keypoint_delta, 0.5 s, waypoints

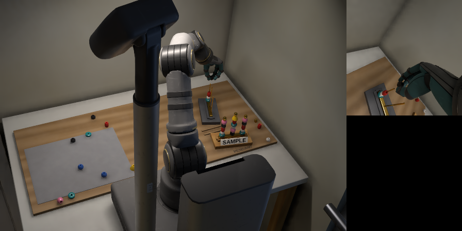R 190 1003 1340, 0 100 0, 87 0 49, 10, tips 13 29 104, 20 52 105, 5 50 105. Base. Camera 1160, 3 67 74, 100 -5 0

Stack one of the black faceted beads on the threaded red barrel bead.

R499517498506499507488499498t501510497i499494498m501496498 B500500500
